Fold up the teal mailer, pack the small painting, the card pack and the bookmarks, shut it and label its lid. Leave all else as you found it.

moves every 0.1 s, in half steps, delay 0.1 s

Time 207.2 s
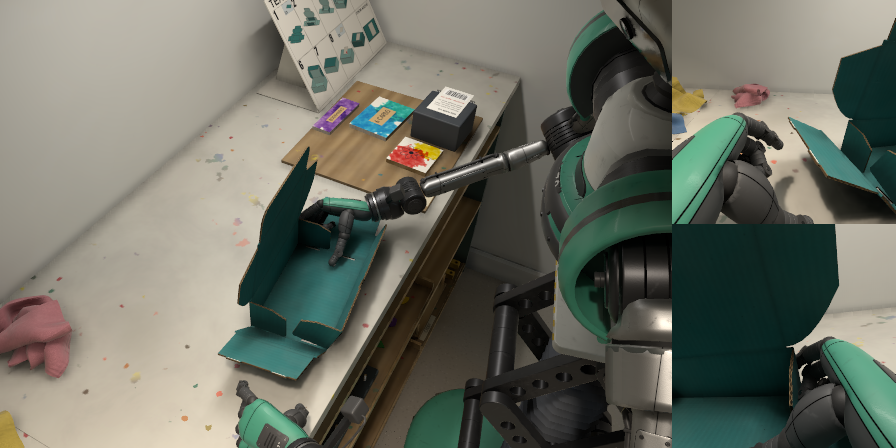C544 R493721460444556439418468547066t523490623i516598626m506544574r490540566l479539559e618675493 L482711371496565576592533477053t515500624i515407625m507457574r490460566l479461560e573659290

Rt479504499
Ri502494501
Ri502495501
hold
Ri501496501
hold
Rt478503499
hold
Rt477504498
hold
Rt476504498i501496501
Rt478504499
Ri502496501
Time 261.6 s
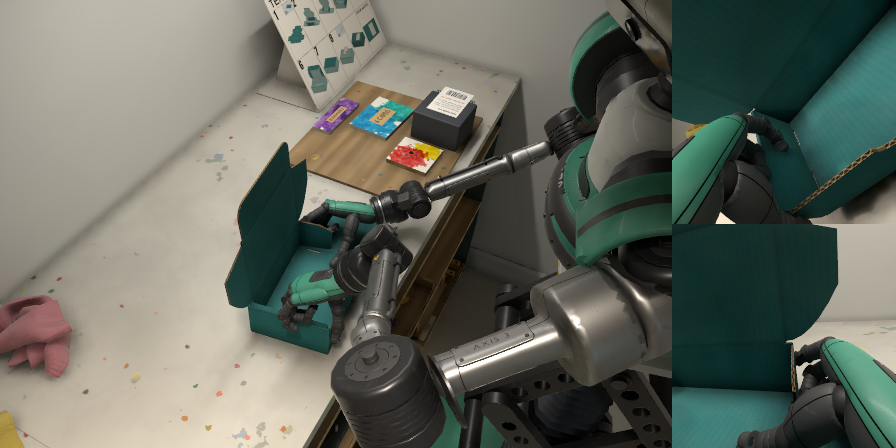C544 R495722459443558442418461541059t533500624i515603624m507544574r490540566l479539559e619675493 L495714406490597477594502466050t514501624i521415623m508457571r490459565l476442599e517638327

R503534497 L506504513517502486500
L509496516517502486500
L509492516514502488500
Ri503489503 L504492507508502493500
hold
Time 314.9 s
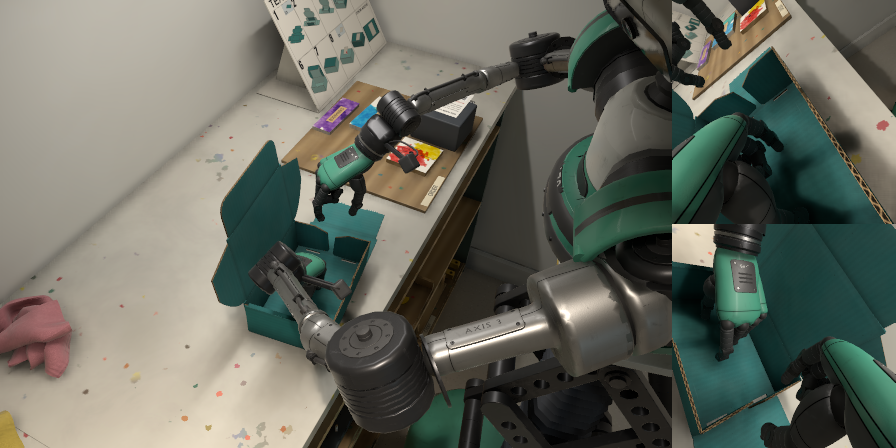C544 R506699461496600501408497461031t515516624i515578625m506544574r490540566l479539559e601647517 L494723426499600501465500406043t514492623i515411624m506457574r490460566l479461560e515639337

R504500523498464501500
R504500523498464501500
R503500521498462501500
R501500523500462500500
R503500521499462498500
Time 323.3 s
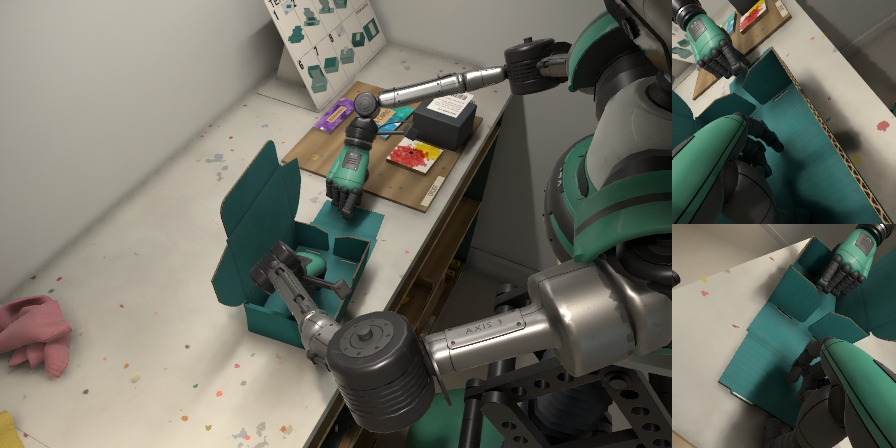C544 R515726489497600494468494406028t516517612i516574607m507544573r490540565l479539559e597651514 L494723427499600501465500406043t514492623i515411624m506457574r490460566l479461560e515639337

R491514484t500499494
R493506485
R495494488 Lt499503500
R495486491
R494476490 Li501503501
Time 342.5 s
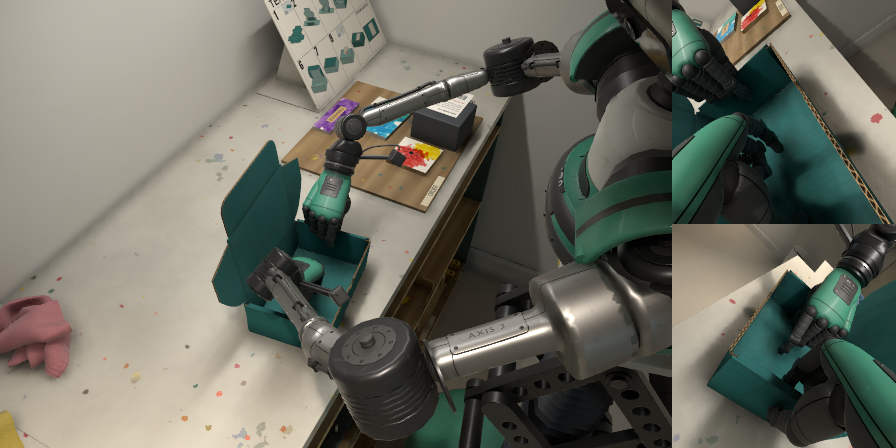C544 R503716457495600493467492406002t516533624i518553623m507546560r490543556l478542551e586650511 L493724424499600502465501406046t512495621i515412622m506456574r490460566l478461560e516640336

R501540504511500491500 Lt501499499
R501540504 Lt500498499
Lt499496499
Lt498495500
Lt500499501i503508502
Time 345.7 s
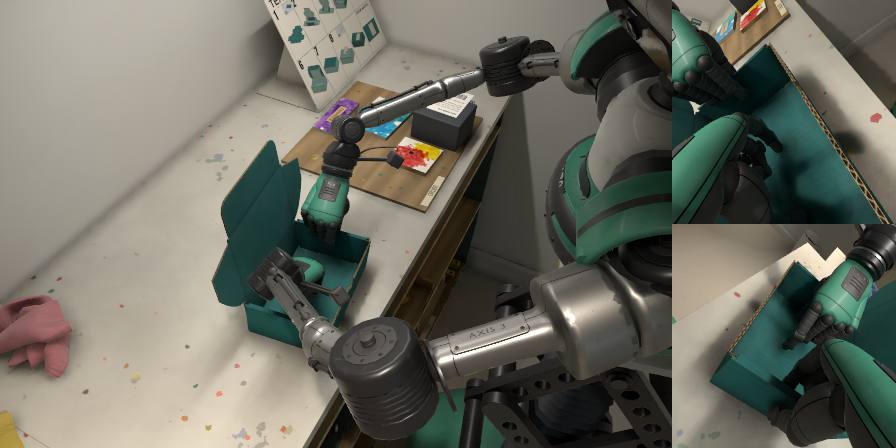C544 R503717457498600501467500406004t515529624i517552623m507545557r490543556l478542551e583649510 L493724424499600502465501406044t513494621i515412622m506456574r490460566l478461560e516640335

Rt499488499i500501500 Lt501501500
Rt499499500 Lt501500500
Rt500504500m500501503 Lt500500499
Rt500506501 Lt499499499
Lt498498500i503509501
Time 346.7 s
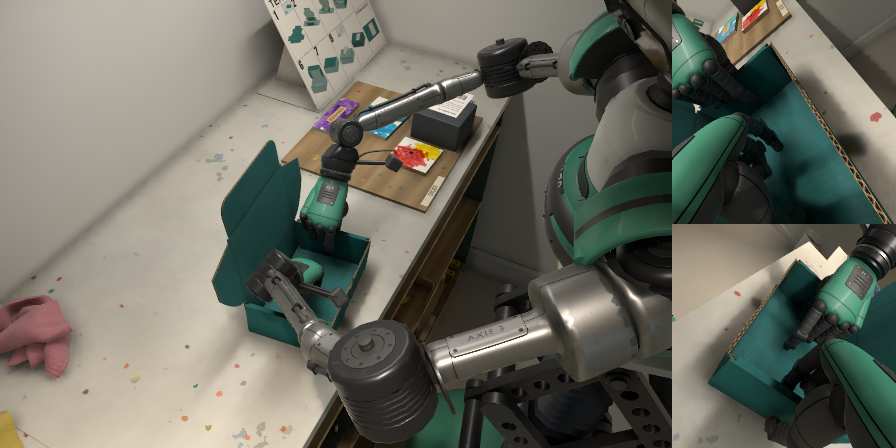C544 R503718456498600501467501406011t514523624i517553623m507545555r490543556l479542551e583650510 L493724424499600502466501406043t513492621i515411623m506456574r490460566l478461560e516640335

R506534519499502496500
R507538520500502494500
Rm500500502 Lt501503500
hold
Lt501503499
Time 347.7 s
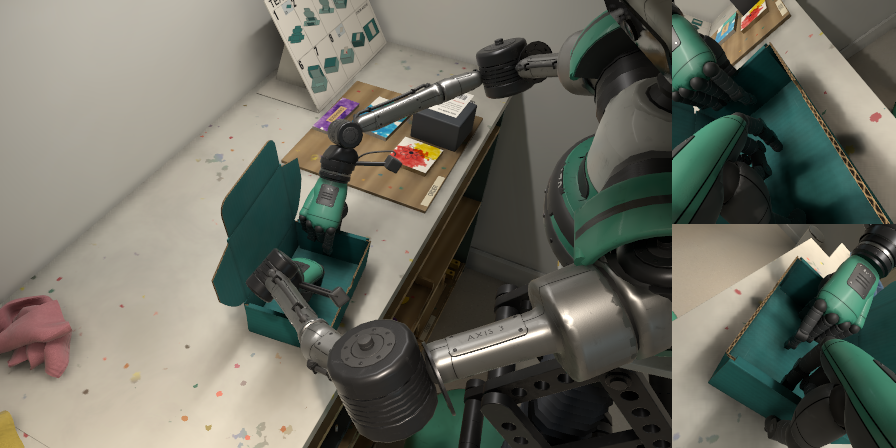C544 R503718457499600503467503406013t514523624i516559624m508543556r490542558l479540553e583649510 L493724424499600502466501406044t512493620i515411622m506456574r490460566l478461560e516640336

R502508509t500496500m499504520 Lt499498500
R500504503496500495500m499505518r500500503l500500502 Lt498497500
R497498500m499506516 Lt503502501
R499480498m499506516r500499501l500500502
R499458498m500506512 Lt503504501i502507501
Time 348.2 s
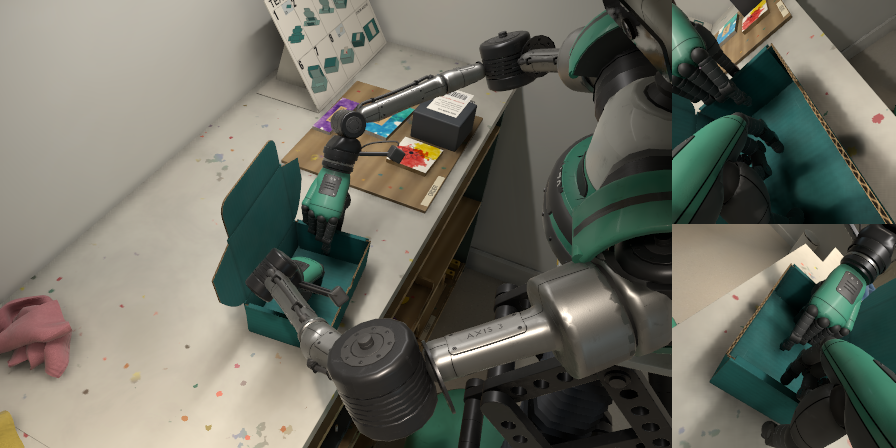C544 R504714458499600501466500406028t515517625i515576625m506544577r490541566l478539559e584647512 L493724425499600503465502406041t511491620i516413623m506456574r490460566l478461560e516640335

R496434498m500499498 Lt502505501i501507501
R497424500m501496491 Lt503506501
R497444500m500495491 Li501506501
R496476501m500498494 Lt503506501
Rm500500496 Lt503505500i500506501
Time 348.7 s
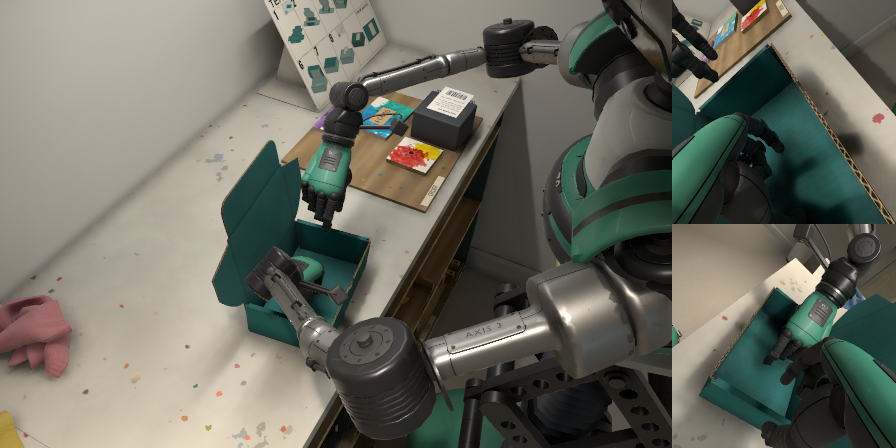C544 R504698458500600501466500406028t515517625i515576625m506544579r490540566l478539560e585642515 L493724425499600502465501406042t512492621i516413623m506456574r490460566l478461560e515640335

Rm500499498 Li500505501
Rm500499498
R506500513500510500500 L503518492t503502499
R520498538500526500500 L504492499
R530498553500534500500 L505456503t502500500i502505501
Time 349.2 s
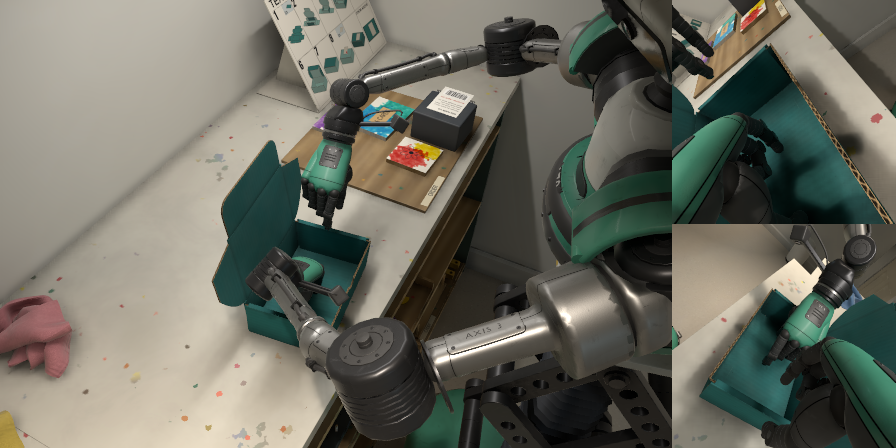C544 R505698460500600501461501408028t515517625i515576625m506544575r490540566l478539560e590641517 L494723424499600501465501406046t515496621i515413623m506456574r490460566l478461560e515639335

R535496557498536501500 L504414505t500499501i501500500e487446485
R537494555498538501500 L502396496t498499501i499495499e491440474
R536494554500538500500 L497396484502500499500t499499501e497446463
R534496552500538500500 L488420458507496496500i499497499
R533494554500538500500 L476452423515492495500
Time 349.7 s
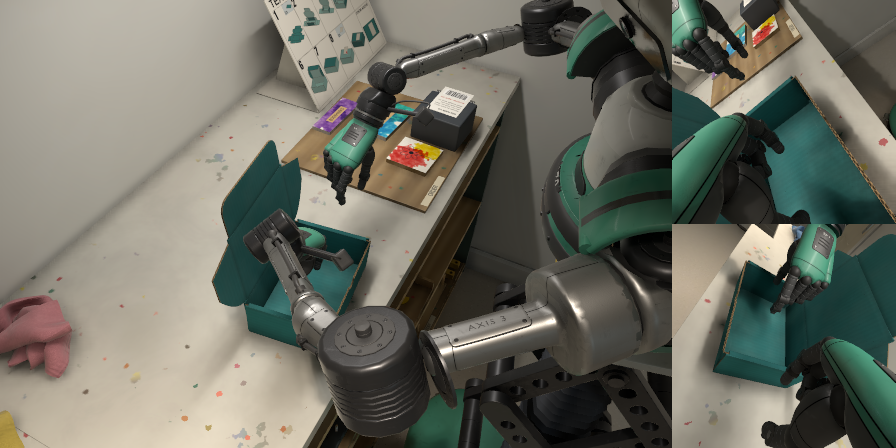C544 R515696475499600500431500427028t515517625i515576625m506544575r490540566l478539560e608632524 L494700422499600500465500406045t515494622i515413623m506456574r490460566l478461560e514626325

R533494554500538500500 L469474403520490493500
R534494552500536500500 L471484396522490492500e546508416
R536494554500536500500 L471484396522490495500e550504423
R537496555500538500500 L471484396522490495500e551502430
R534496555500538500500 L470484394520490493500
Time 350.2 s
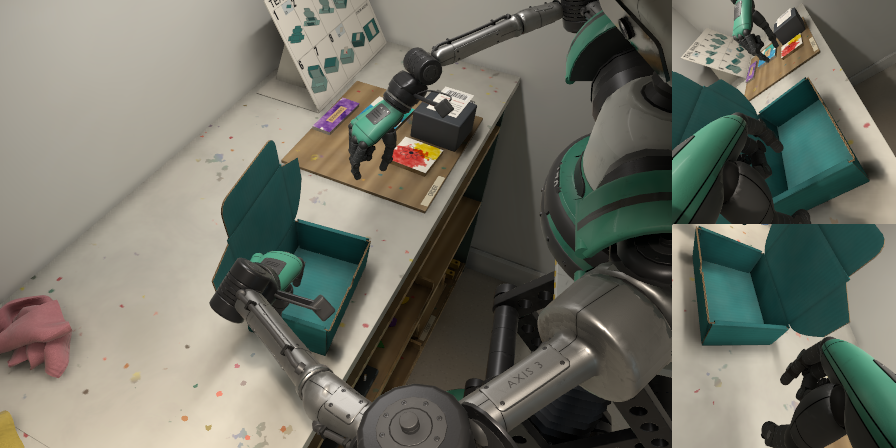C544 R523695488499600500412499453028t515517625i515576625m506544575r490540566l478539560e621622526 L486693400503598517474517405045t515494622i515412622m506456574r490460566l478461560e524627306

R534496555499538498500 L468484395520490493500
R533494556500538500500 L476488423516494497500
R533494554500536500500 L490496464
R533494554500536500500
R534494558500538500500 L500502503499500498500
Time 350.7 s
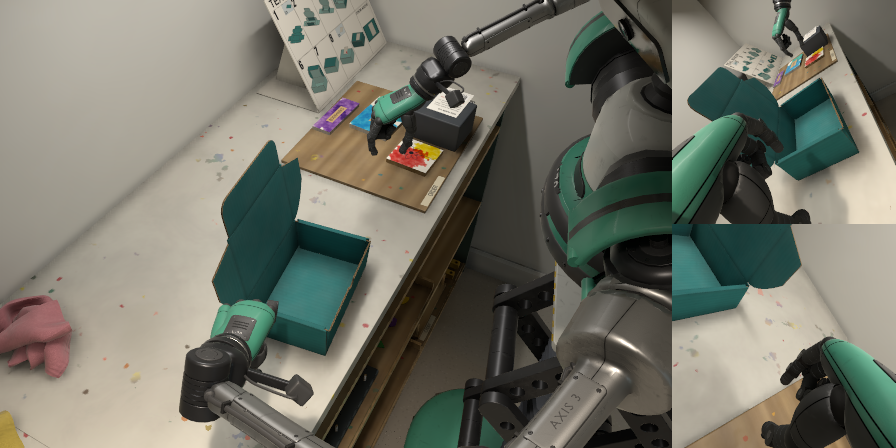C544 R533693503499600500401499487028t515517625i515576625m506544575r490540566l478539560e632610524 L480689378505594533481533407045t515494622i515412622m506456574r490460566l478461560e533627295

R535494557500538500500
R533494554500538500500e534480487
R533494554500538500500
R533494554500538500500
R534494555500538500500
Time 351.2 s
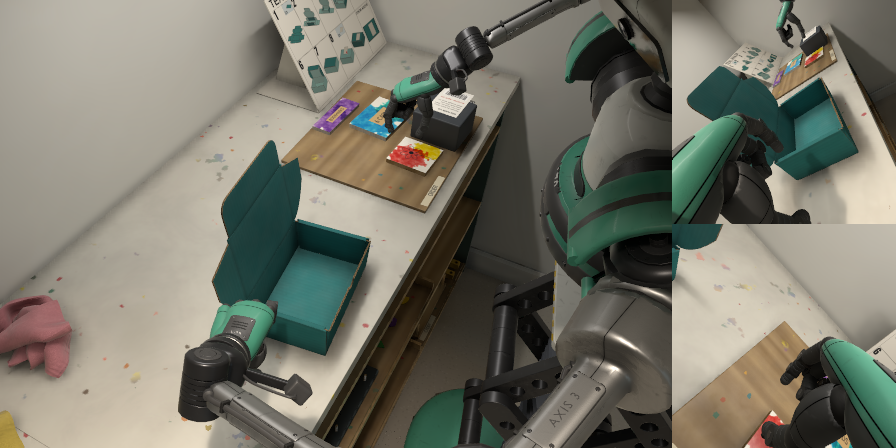C544 R543691520498600500404498527028t515517625i515576625m506544575r490540566l478539560e642601520 L480690379505595532481532407045t515494622i515412622m506456574r490460566l478461560e533627295

R534494555500538500500
R536494554502538499500
R536494554502536499500
R525496539500528500500
R510498518
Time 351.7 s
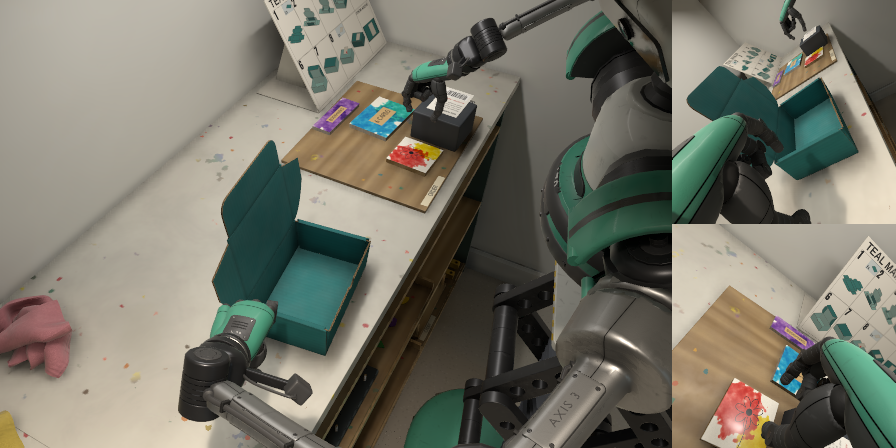C544 R553689535498600501419498558028t515517625i515576625m506544575r490540566l478539560e648598516 L480690379505595532481532407045t515494622i515412622m506456574r490460566l478461560e533627295

hold
R500500500
hold
hold
L502498499
R504498499 L504498499
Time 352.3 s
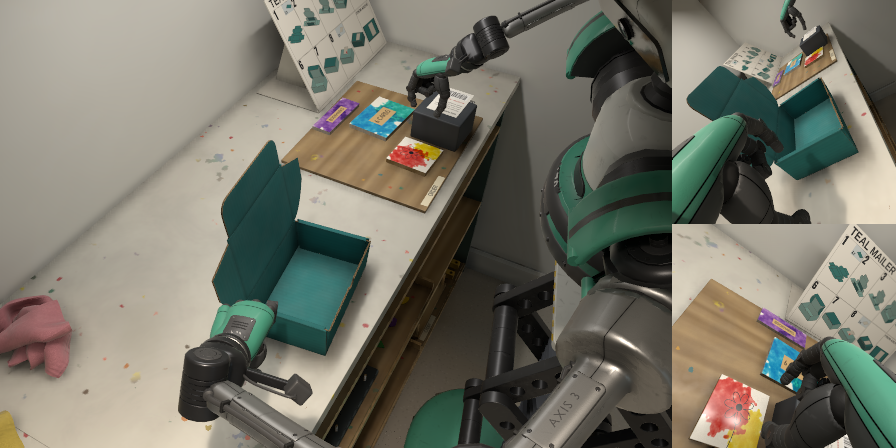C544 R553689536498600501420498560028t515517625i515576625m506544575r490540566l478539560e648598516 L480690379505595532481532407045t515494622i515412622m506456574r490460566l478461560e533627295

hold
R502498499
hold
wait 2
B494497507
B484490518
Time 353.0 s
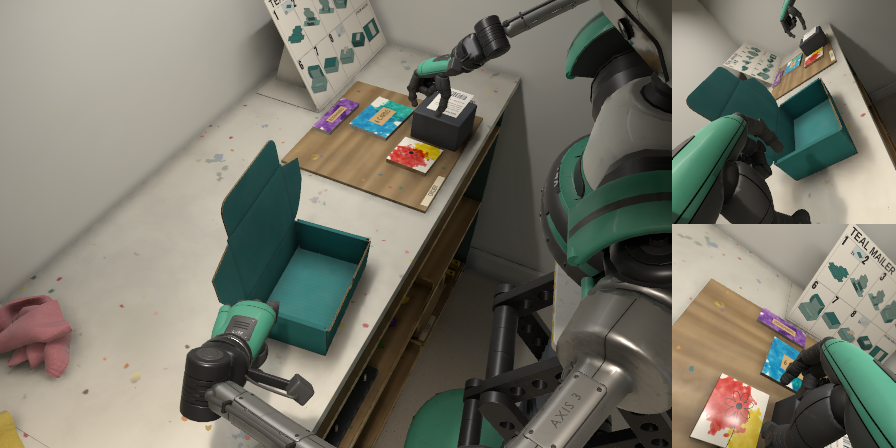C544 R554689536498600501420498560028t515517625i515576625m506544575r490540566l478539560e648598517 L480690378505595532481532407045t515494622i515412622m506456574r490460566l478461560e535627294

B475484528
B471481533
B472482531
B479487524
B490494512
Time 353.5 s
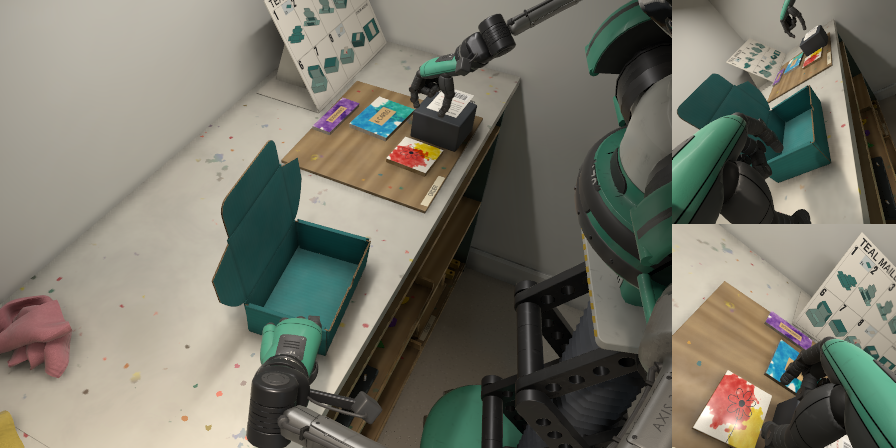C544 R556689535498600501415498552028t515517625i515576625m506544575r490540566l478539560e650598524 L498689371502595532490532406045t515494622i515412622m506456574r490460566l478461560e558627293

hold
hold
hold
hold
hold
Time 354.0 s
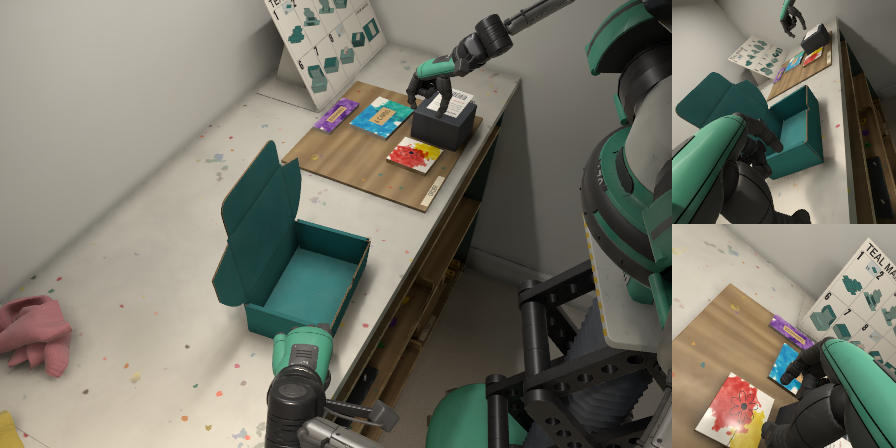C544 R554689534499600501414498550028t515517625i515576625m506544575r490540566l478539560e650598526 L500690369502595533492533406045t515494622i515412622m506456574r490460566l478461560e563627293

hold
hold
hold
hold
hold
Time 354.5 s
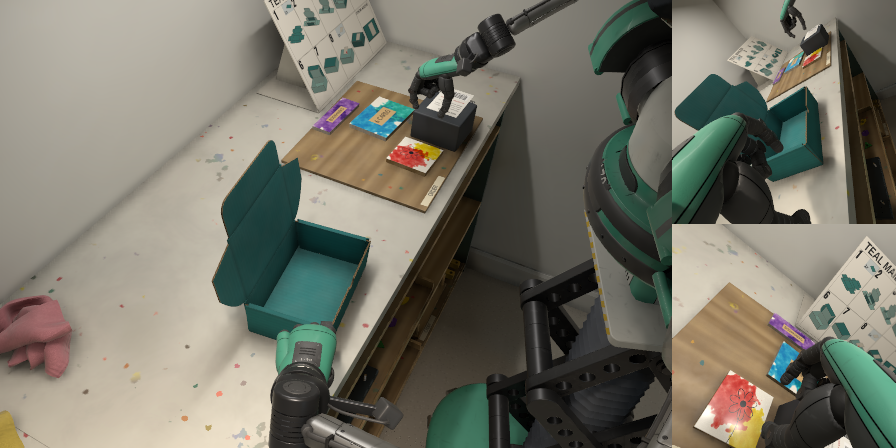C544 R554689534498600501414498551028t515517625i515576625m506544575r490540566l478539560e651598526 L500690370501595532492532406045t515494622i515412622m506456574r490460566l478461560e563627293

Rt500495501i500508500m500501503
Rt500478500i501525497m499509520r499501511l501499504
Rt498462493i503537491m498542539r497521539l500504525
Rt500457484i505540484m498573531r495561546l495535544
Rt498469484m499570511r497581525l490576526
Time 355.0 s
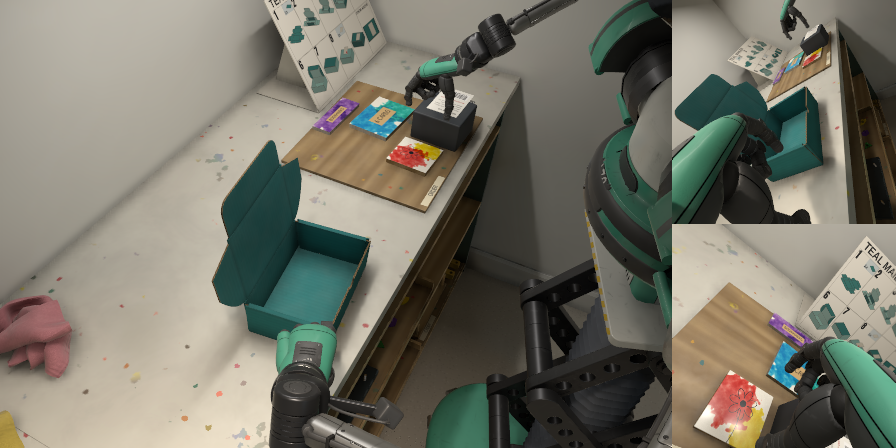C544 R555689534498600501414498551068t514496624i516601622m505556599r489542584l480538568e651598526 L500689370501595532492532406045t515494622i515412622m506456574r490460566l478461560e563627293

Rt501484487i503516490r500563501l490578497
Rm500519493r502533490l496545482
Rt502498497r501514493l501513489
R500504500t501502501i500498502m501500501r501500501l503498502
R496532501t500508507i500491507m501491507r500491508l503493507
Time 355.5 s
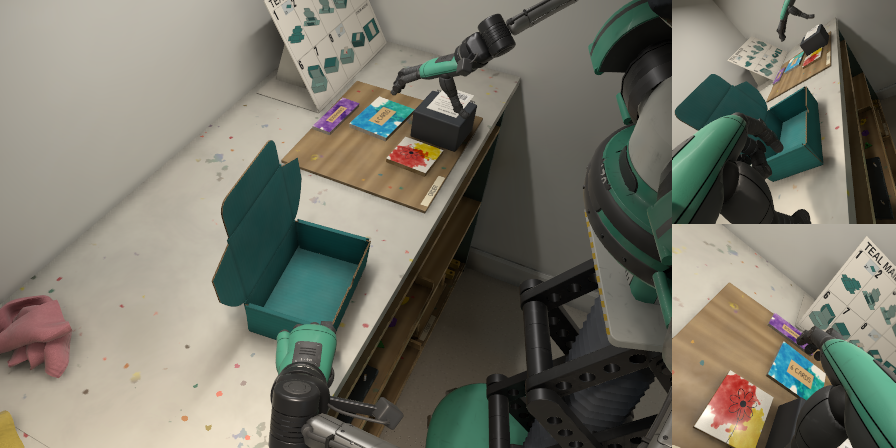C544 R555689534498600501414498551096t515464606i521630607m503629609r487628607l469621588e651598526 L500689370501595532492532406045t515494622i515412622m506456574r490460566l478461560e563627293

R491564502t500511510i500488510m500488510r500487510l502491508
R487580503t500510508i500488509m500489509r500494504l501496503
R488582505502500499500t500508505i500495504m500495504r500495503l500498502
R491574502t500505503i500497502r500497502
R494566500t500498499i500497501m500499500
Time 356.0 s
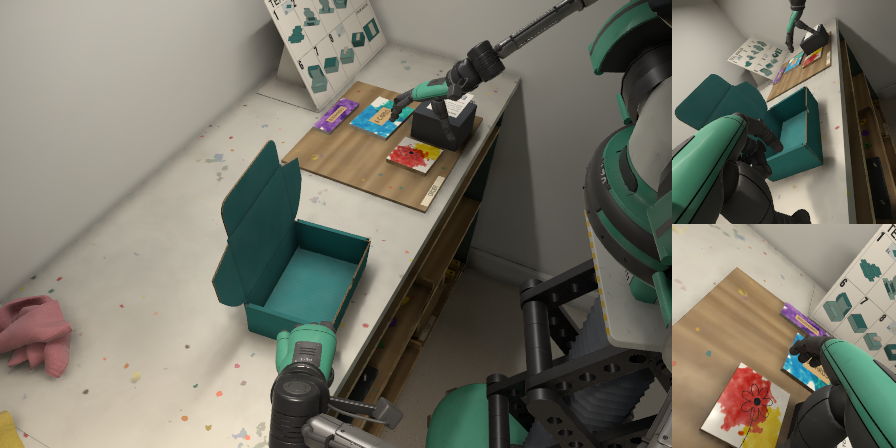C544 R552708535499600501414499550096t515478617i521616618m504616620r487617616l472613596e641609531 L500689370501595532492532406045t515494622i515412622m506456574r490460566l478461560e563627293

R496554498t500494496m500498501
R499544498t500499499i500499501
R500534500t500504502i500501500m500501500
R500526500t500506503i500499501m500499500
R501514502t500501500i500499500m500499500
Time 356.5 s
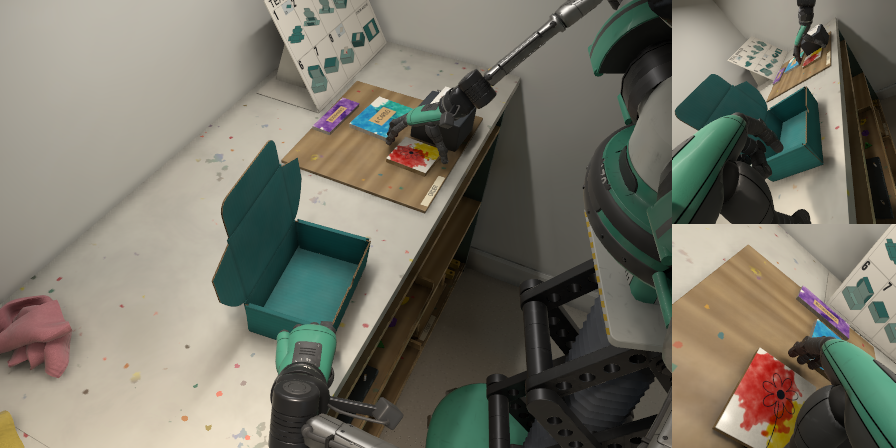C544 R551720535499600501414499550096t515478618i521614619m504615620r488615617l472612597e635615532 L500689370501595532492532406045t515494622i515412622m506456574r490460566l478461560e563627293

Rt500501500i500498500
Rt500504502i500497501m500498501
Rt500500501i500502500m500501500
Rt500503501i500501500m499500500
Rt500499499i500502499m500501500
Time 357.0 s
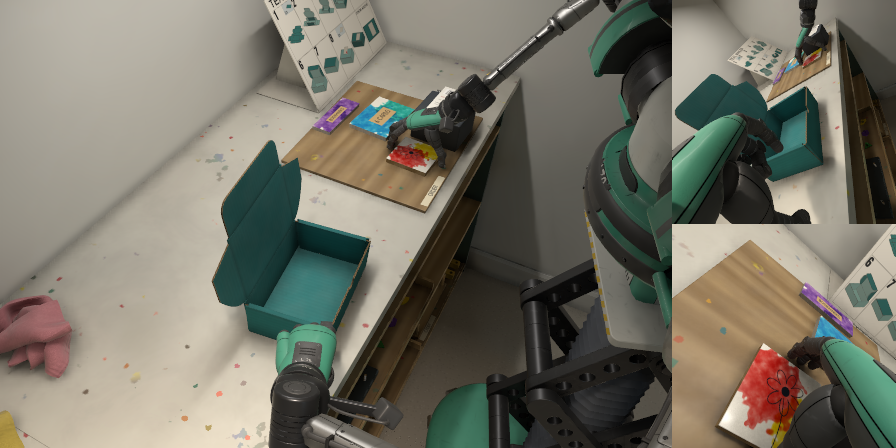C544 R552722535499600501414498550096t515482619i521613620m504614621r488615617l472612597e634615532 L500689370501595532492532406045t515494622i515412622m506456574r490460566l478461560e563627293

hold
R498498501
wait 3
Rt499502501i501498501m500495501r499495502l499497502
Rt500508503i501495502
Rm500495501r500495502
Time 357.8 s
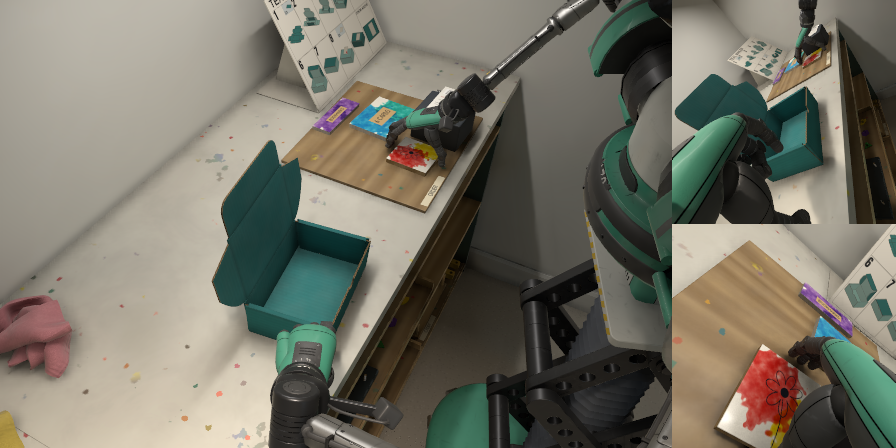C544 R551722535499600501414498550096t515481618i521614619m504613621r487614618l471611598e634615532 L500689370501595532492532406045t515494622i515412622m506456574r490460566l478461560e563627293

Rt501503502i500495502m500495501r500495501l500499501
Rt501501501i500495502m500495501r500495501l500499501
Rt501501501i500495502m500495501r500495501
Rt500502501i500495502m500495501r501496501l500499501
Rt500504501i500495501m500495500r501496501l501499501
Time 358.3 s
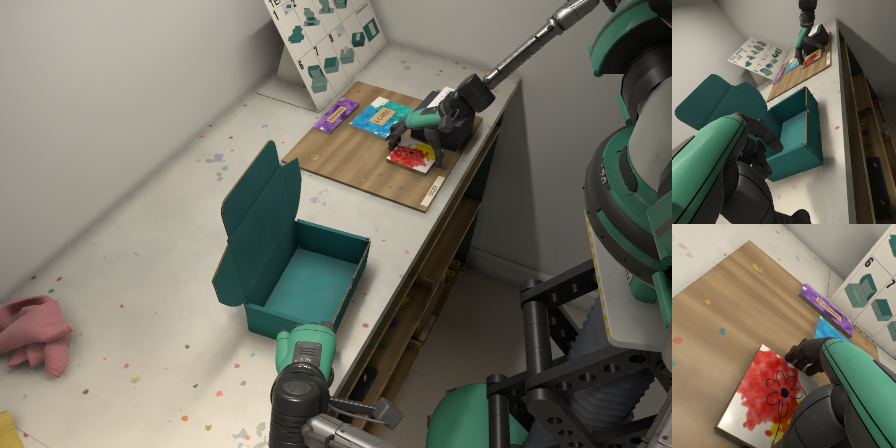C544 R551722535499600501414498550096t516487622i522605623m504605623r487605620l471608600e634615532 L500689370501595532492532406045t515494622i515412622m506456574r490460566l478461560e563627293

Rt501505501i500495501m499495500r500497501
Rt501507501i500495501m499495500l501498501
Rt501510502i500495501l500498501
Rr500498501
R500496500r501497501l500499501
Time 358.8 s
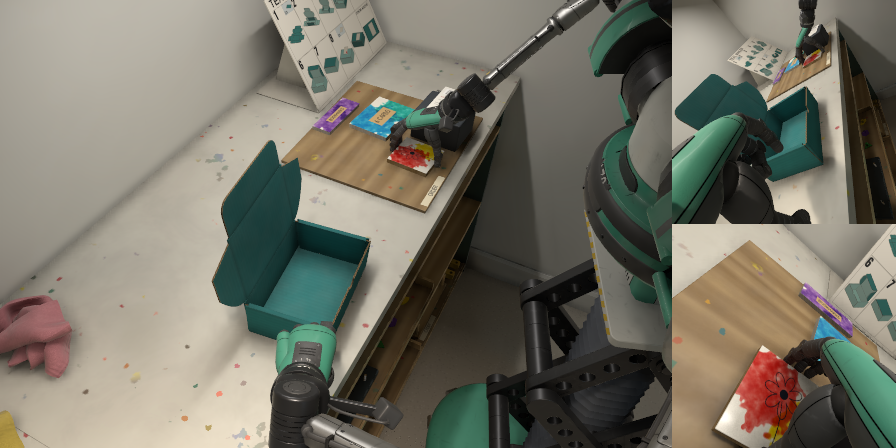C544 R551722535499600501414498550096t517490623i522601624m503601623r487602621l472606601e634615532 L500689370501595532492532406045t515494622i515412622m506456574r490460566l478461560e563627293

R500484500
R503466500r501497501
R506442498
R509424495
R510414494
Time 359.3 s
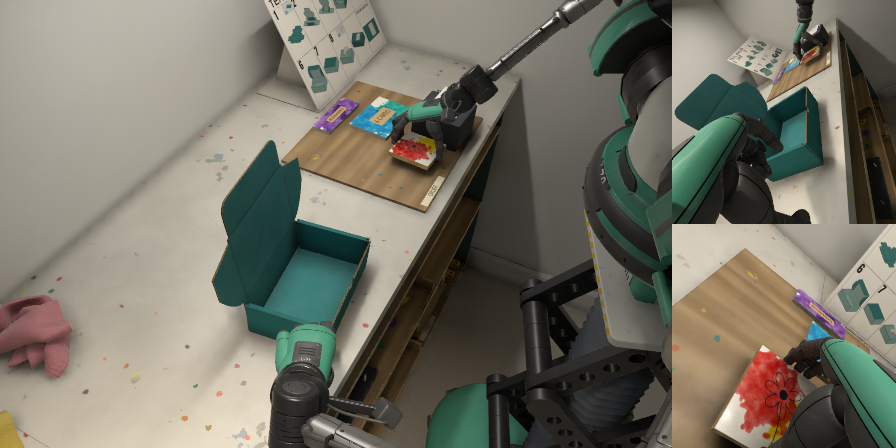C544 R552712535499600501414498550096t518490623i522601624m503601623r488600622l472605602e640608531 L500689370501595532492532406045t515494622i515412622m506456574r490460566l478461560e563627293

R510412494
R510412494e544460481
R509420495
R505450496
R502484499
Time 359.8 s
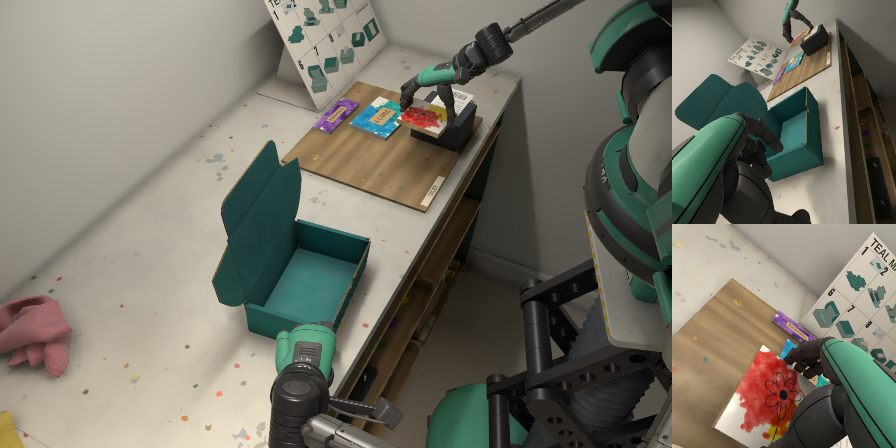C544 R555691534499600502414498550096t518490623i522601624m503601623r488600622l472605602e650599527 L500689370501595532492532406045t515494622i515412622m506456574r490460566l478461560e563627293

hold
hold
hold
hold
R484500466500484500500
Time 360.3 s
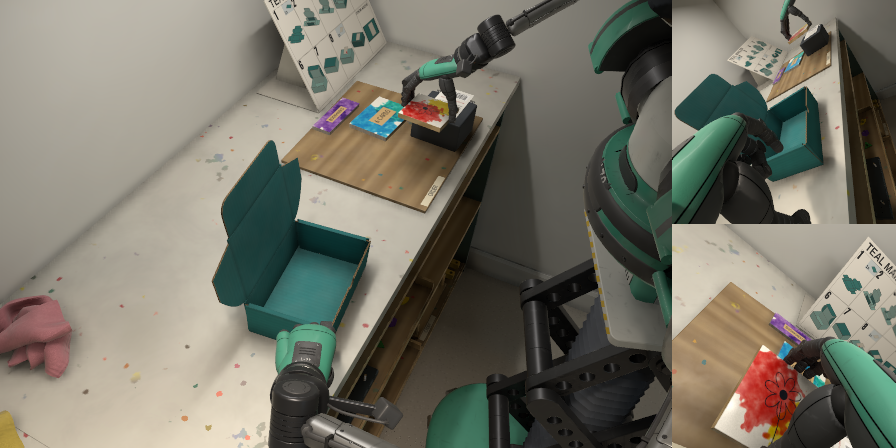C544 R555689534499600501414498550096t518490623i522601624m503601623r488600622l472605602e651598526 L500690370501595532492532406045t515494622i515412622m506456574r490460566l478461560e563627293

R467500434500468500500
R461502420500462500500
R461502420500460500500
R461502420500460500500
R462500422498462501500
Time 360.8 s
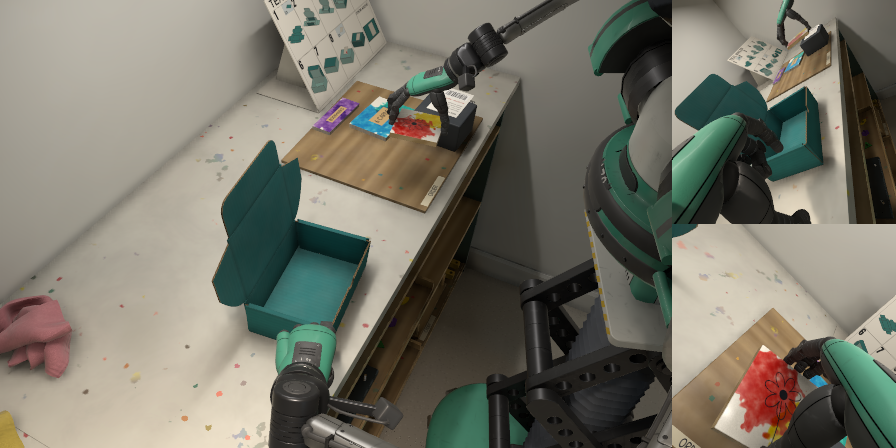C544 R546690515499600501402499522096t518490623i522601624m503601623r488600622l472605602e642603530 L500690370501595532492532406045t515494622i515412622m506456574r490460566l478461560e563627293

R462500422498462501500
R461502423500462500500
R459502422500462500500
R461502420498462501500
R461502420498464501500
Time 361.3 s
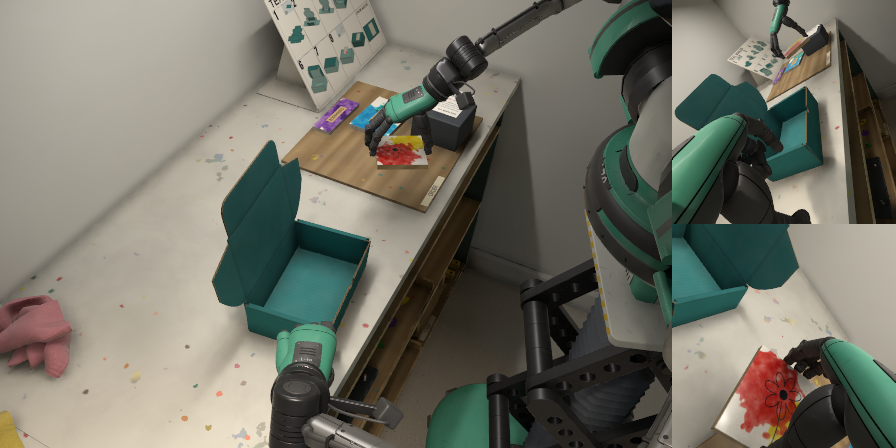C544 R534690494499600500401499485096t518490623i522601624m503601623r488600622l472605602e630615533 L500689370501595532492532406045t515494622i515412622m506456574r490460566l478461560e563627293

R461500420500464500500
R461500420500462500500
R462500422498462501500
R461502423498462501500e432538485
R462502425501462502500e429536479
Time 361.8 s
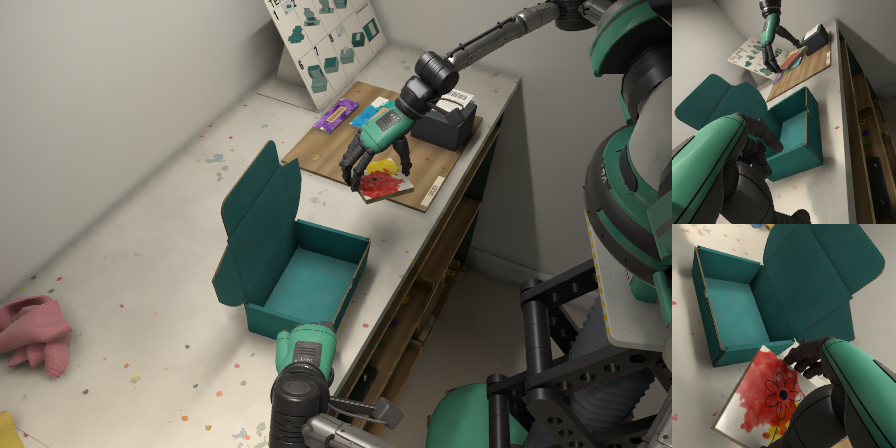C544 R523691472499600499413499452096t518490623i522601624m503601623r488600622l472605602e612628531 L500689370501595532492532406045t515494622i515412622m506456574r490460566l478461560e563627293

R462500425501462502500
R462500422498462501500
R462502422498462501500
R462502422500462500500
R462500422500462500500
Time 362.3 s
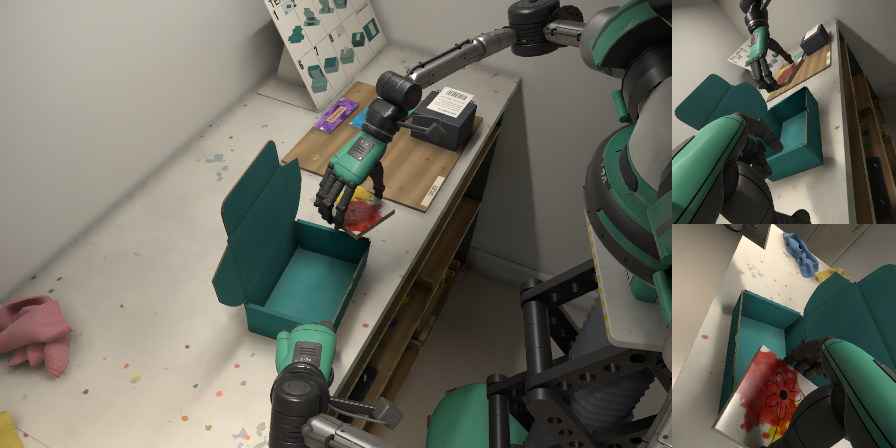C544 R513692453499600499433498426096t518490623i522601624m503601623r488600622l472605602e596637523 L500689370501595532492532406045t515494622i515412622m506456574r490460566l478461560e563627293

R462500422498462501500
R462500422498464501500
R466500426501466502500
R479500454501478502500
R493500485
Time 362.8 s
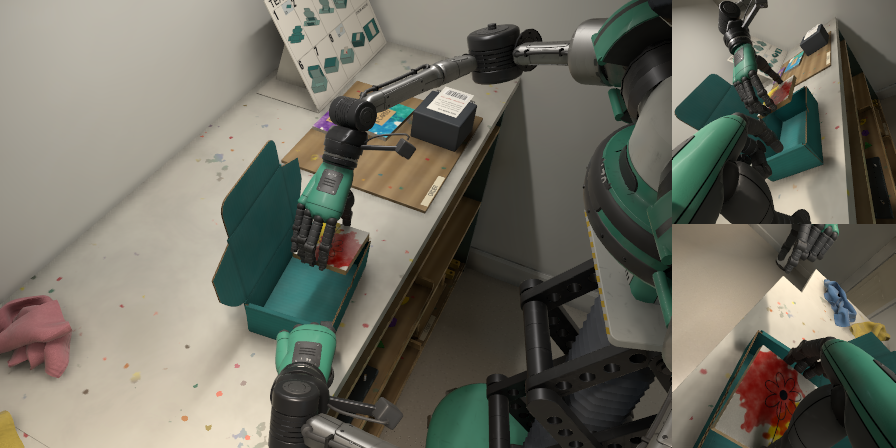C544 R502692431500600499466499406096t518490623i522601624m503601623r488600622l472605602e574643505 L500690370501595532492532406045t515494622i515412622m506456574r490460566l478461560e563627293

R500498500498500501500
hold
R498504501
R481528503e491504489
R466552506
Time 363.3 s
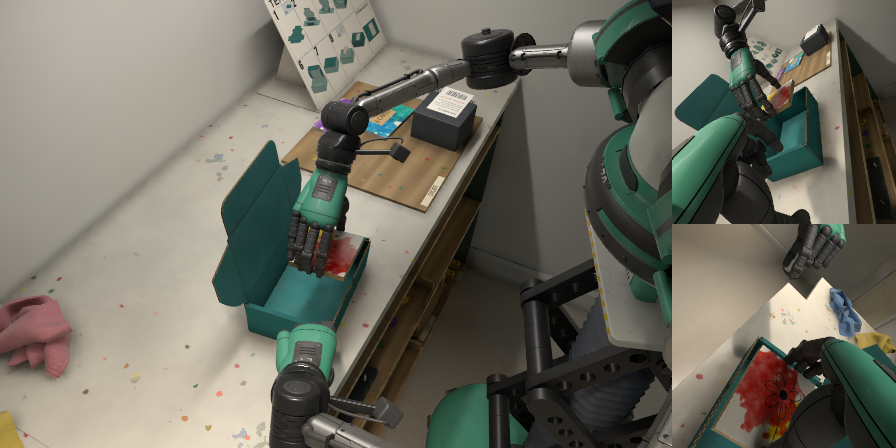C544 R502693430499600499467498406096t518490623i522601624m503601623r488600622l472605602e574643505 L500689370501595532492532406045t515494622i515412622m506456574r490460566l478461560e563627293

R468560506
R483558502
R493556501
R497556503
R498550501
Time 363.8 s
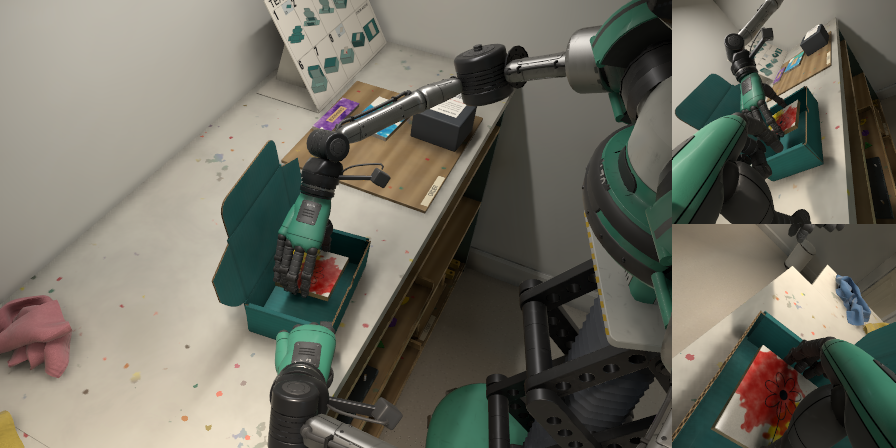C544 R495708431499600498467498406096t518490623i522601624m503601623r488600622l472605602e572648499 L500689370501595532492532406045t515494622i515412622m506456574r490460566l478461560e563627293

R497544500
R499534498
R501526502
R501522502
R503522500
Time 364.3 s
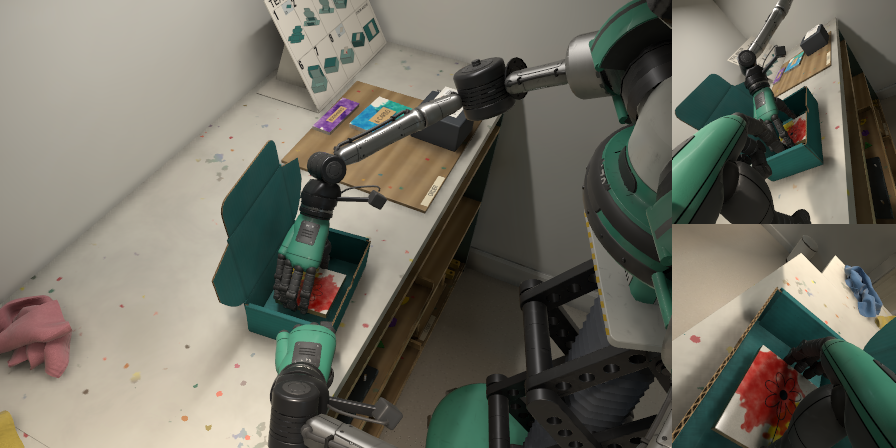C544 R495720432499600499467498406096t518490623i522601624m503601623r488600622l472605602e572652495 L500690370501595532492532406045t515494622i515412622m506456574r490460566l478461560e563627293

R502514499
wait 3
Rt499504501i500498501m500498500r499500500
Rt501500500i500499500m500499500r500499500
Rt500499500i500501500m500501500r500501500l500501499
Rt500499500i500502500m500502500r500502500l500502499
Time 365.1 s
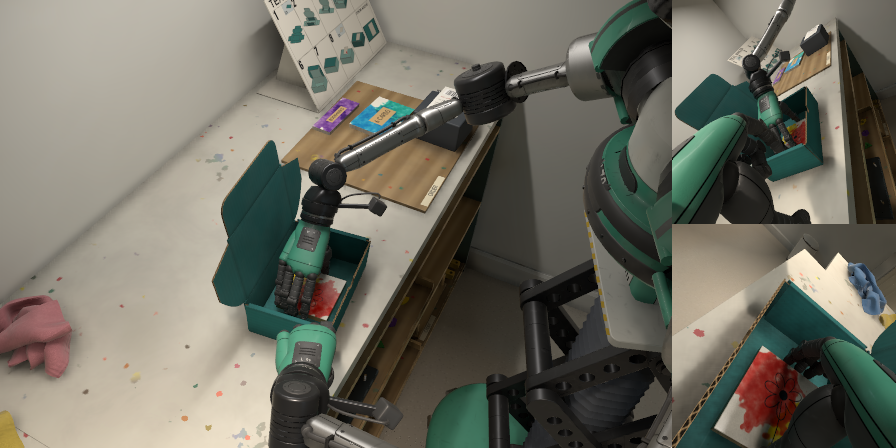C544 R495723431499600499466498406096t518489623i522601624m503601623r488601622l472605602e572654494 L500689370501595532492532406045t515494622i515412622m506456574r490460566l478461560e563627293

Rt499498500i500503500m500503500r500503500l500504497
Rt500498500i500503500m500503500r500503500l499506496
Rt499496499i500506499m500506501r500509497l500507495
Rt498496498i500506498m501507500r500510495l500510492
Rt498498499i500503499m501504500r500507497l500506495
Rt498501500i499499500r500501500l500502499
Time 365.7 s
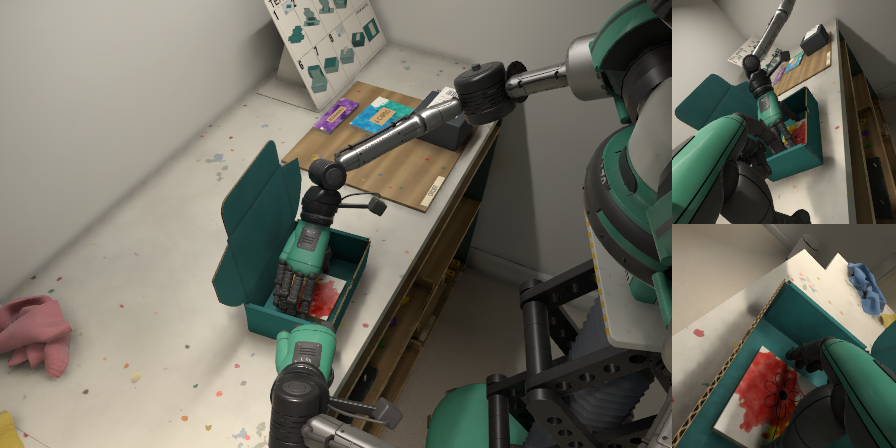C544 R495723431499600499466498406096t516483621i522608623m504610623r488613618l472613596e572654494 L500689370501595532492532406045t515494622i515412622m506456574r490460566l478461560e563627293

Rr500498502l499499500
Rr500497502l499498502
Rr500498501l500497502
Rl500496503
hold
